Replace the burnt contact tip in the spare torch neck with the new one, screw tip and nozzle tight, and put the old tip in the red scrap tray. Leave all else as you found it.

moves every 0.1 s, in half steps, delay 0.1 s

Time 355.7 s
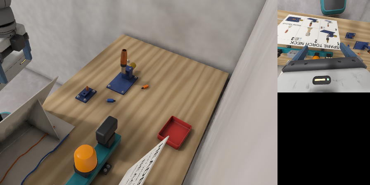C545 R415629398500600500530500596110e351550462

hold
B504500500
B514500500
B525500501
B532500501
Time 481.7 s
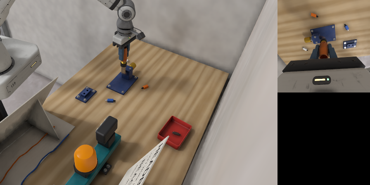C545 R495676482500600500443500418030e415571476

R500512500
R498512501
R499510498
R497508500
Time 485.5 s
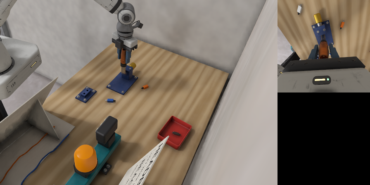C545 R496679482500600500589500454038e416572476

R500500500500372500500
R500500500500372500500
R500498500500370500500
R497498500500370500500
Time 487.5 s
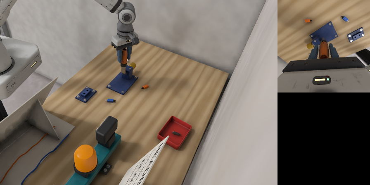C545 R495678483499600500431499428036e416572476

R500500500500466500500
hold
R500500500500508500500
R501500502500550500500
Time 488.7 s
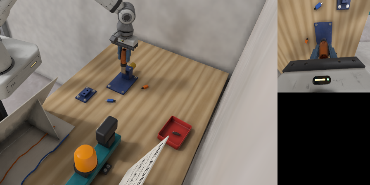C545 R495678483500600501431499572030e416572476

R498500501500628500500
R498500501500628500500
R498500501500630500500
R498500501500630500500
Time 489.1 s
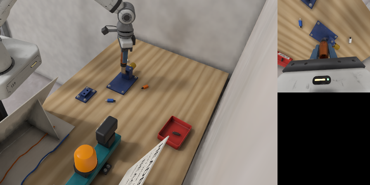C545 R495678483500600501501499600030e416572476

R498500501500628500500
R498500501500628500500
R498500501500630500500
R498500501500630500500
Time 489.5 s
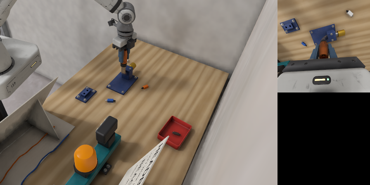C545 R496679483501600500579499562030e416572476

R498500501500630500500
R498500501500628500500
R498500501500628500500
R500500500500628500500
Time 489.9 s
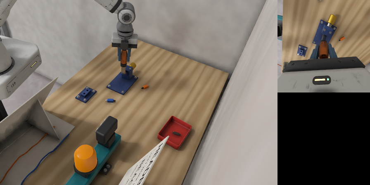C545 R496679483501600499598499478030e416572476

R500500500500622500514
R500500500500580500508
R500500500500534500500
hold
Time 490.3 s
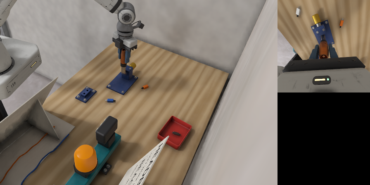C545 R496679482500600499569499428038e416572476

hold
hold
R500498500500450500500
R498498501500400500500
R500498500500374500500
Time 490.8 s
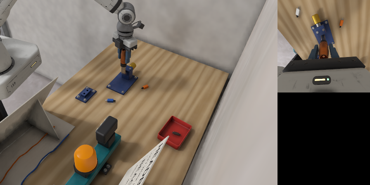C545 R496679482500600499583499444038e416572476

R500500500500372500500
R500500500500370500500
R498500501500370500500
R498498501500372500500
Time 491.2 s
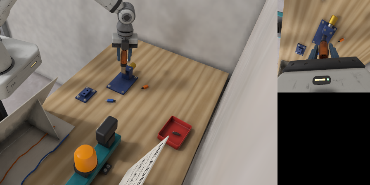C545 R496679483501600500596499529038e416572476

R498500501500372500500
R500500500500372500500
R500500500500370500500
R500500500498370501500
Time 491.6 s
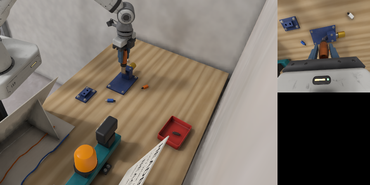C545 R495679483501600501527499596038e416572476

R500500500498372501500
R500500500500372500500
R500500497500372500500
R499500498500370500500
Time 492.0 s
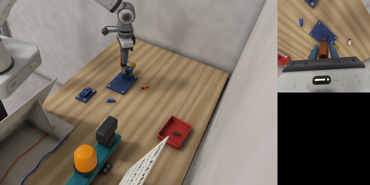C545 R495679483500600501442500582038e416572476

R500500500500370500500
R500500500500370500500
R500500500500372500500
R500500500500372500500
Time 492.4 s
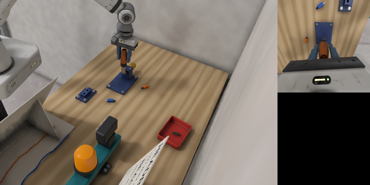C545 R495679483500600500401500517038e416572476

R500498500500372500500
R500498500500370500500
R500498500500380500463
R500500500500420500500
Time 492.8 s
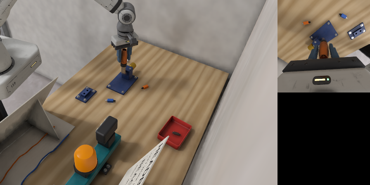C545 R495679482499600500425499434038e416572476

R500500500
hold
hold
hold
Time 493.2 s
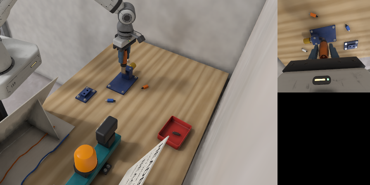C545 R495679482499600500443499418034e416572476

hold
hold
R500500500500508500500
R500500500500548500500
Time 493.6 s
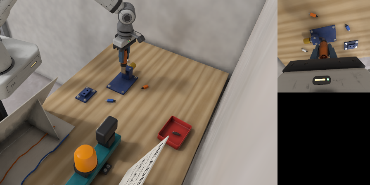C545 R495679482499600500441499419030e416572476

R501500502500594500500
R500500500500622500500
R500500500500628500500
R500498500500630500500
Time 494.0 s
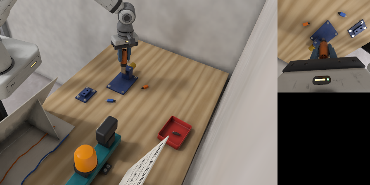C545 R495679483499600500400499491029e416572476

R500498500500630500500
R500498500500630500500
R500498500500628500500
R500500500500628500500
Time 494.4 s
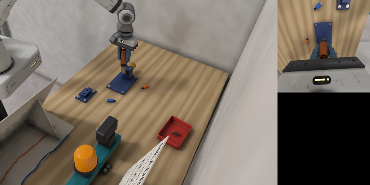C545 R495679483500600501430499572029e416572476

R500500500500628500500
R500500500500630500500
R500500500500630500500
R501498502500630500500
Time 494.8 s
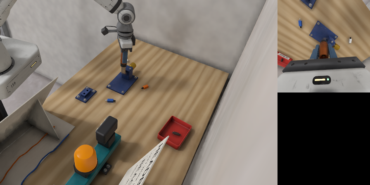C545 R495679483501600501512499599029e416572476

R501498502500628500500
R500498500500628500500
R500498500500630500500
R500498500500630500500
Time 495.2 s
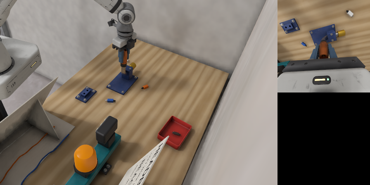C545 R496679483501600500579499562029e416572476

R500500500500630500500
R500500500500628500500
R500500500500628500500
R500498500500628500500
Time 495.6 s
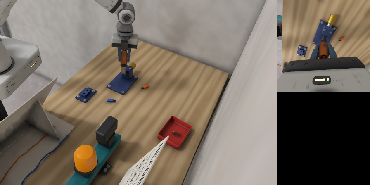C545 R496679483500600499598499478029e416572477

R500498500500622500514
R500498500500580500509
R500498500500534500500
hold
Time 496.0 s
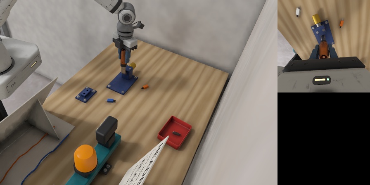C545 R496679483500600499569499428038e416572477

hold
hold
R497500500500450500500
R497500500500400500500
R500500500500374500500
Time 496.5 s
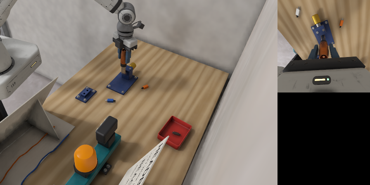C545 R495679483500600499583499444038e416572476

R500500500500372500500
R500500500500370500500
R500500500501370502500
R500500500501372502500
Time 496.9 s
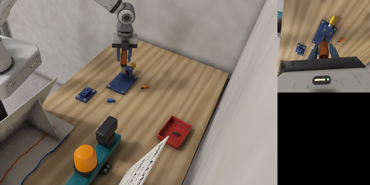C545 R496679483501600500596499529038e416572476

R500500500500372500500
R497498500500372500500
R497498500500370500500
R500500500500370500500
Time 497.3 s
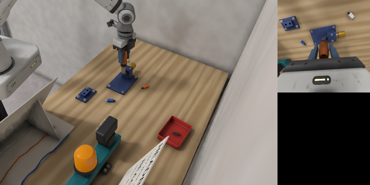C545 R495679483500600500538500593038e416572476

R502500499500372500500
R500498497500372500500
R499498498500372500500
R500500500500370500500
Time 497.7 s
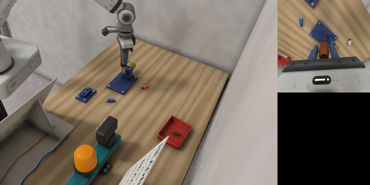C545 R495679482500600501452499588038e416572476

R501500502500370500500
R501500502500370500500
R500500500500372500500
R500498500500372500500
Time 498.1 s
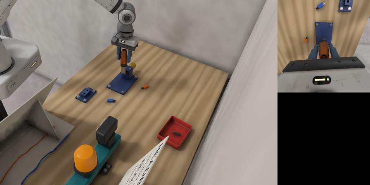C545 R495679483499600500401499517038e416572476

R500498500500372500500
R500500500500370500500
R498500501500378500462
R498500501502420499500
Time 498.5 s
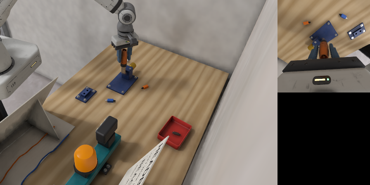C545 R495679482499600500425499434038e416572476

hold
hold
R500500500500508500500
R499500498500550500500
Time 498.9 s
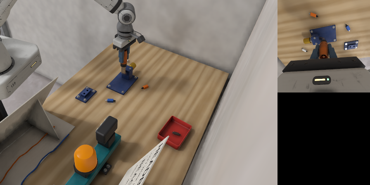C545 R495679483499600500443500418029e416572476

R499500498500596500500
R499500498500624500500
R499498498500628500500
R499498498500630500500
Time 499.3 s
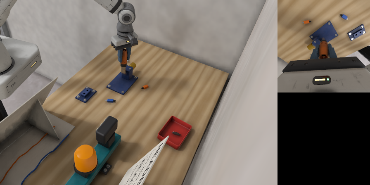C545 R495679483500600500402500480029e416572476

R499498498500630500500
R500500500500630500500
R500500500500628500500
R499500498500628500500
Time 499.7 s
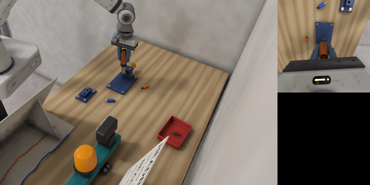C545 R495679483500600501423500564029e416572476

R499498498500630500500
R500498500500630500500
R500498500500630500500
R500498500500628500500
